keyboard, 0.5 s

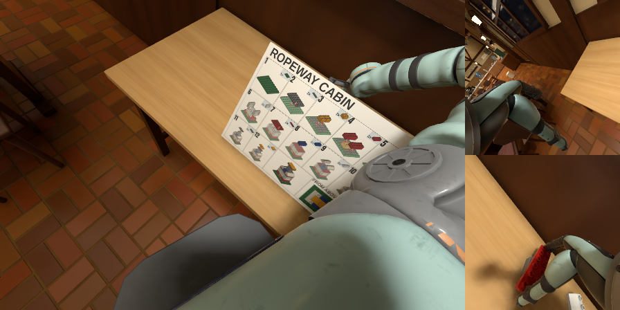R 448 545 499, 1 100 2, 56 -2 83, 81, tips 13 -12 102, 17 92 103, 3 92 104. L -189 97 251, 0 100 0, 49 0 -87, 81, tips 13 10 103, 18 -89 104, 3 -90 105. Base. Head -30 55. Camera 1275, 9 90 42, 99 -10 0

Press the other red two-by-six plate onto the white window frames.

R> r3 x4 thumb -1 0 0
